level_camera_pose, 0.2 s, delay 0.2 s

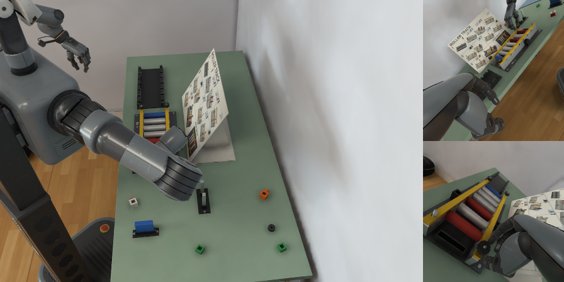R -136 1080 955, 2 100 0, -10 0 100, 20, tips 17 31 123, 26 72 126, 6 63 124, -13 40 66. L -569 979 1379, 1 100 0, -98 1 21, 14, tips 17 -25 124, 25 -67 125, 6 -44 75, -13 -41 66. Base. Camera 1932, 1 72 69, 100 -1 0
R466770489502600500490500600020t500500500i500500500m500500500r500500500 L358745595501600500402501521014t500500500i500500500m500500500r500500500 B500500500

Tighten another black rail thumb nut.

R462770488500600500488500599000t503525491i498479494m500489495r500500497 L357745594501600500402501521014
